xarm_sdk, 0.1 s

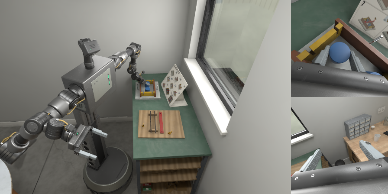R 460 -473 557, 93 21 -31, 21 -98 -1, 110. L 157 729 69, 38 61 -70, 85 -52 0, 54. Base. Camera 853 -840 1229, -32 71 -62, 91 42 0
right.set_servo_cartesian([460.0, -473.3, 556.7, -177.7, -71.7, 10.2])
right.set_gripper_position(850)
left.set_servo_cartesian([156.9, 728.6, 69.1, 179.6, -45.8, 58.8])
left.set_gripper_position(421)
base.move(0.0, 0.0, 0.0)

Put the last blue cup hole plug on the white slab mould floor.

right.set_servo_cartesian([460.3, -473.4, 556.7, -177.7, -71.7, 10.2])
left.set_servo_cartesian([156.9, 728.7, 68.0, 179.6, -45.8, 58.8])
left.set_gripper_position(513)
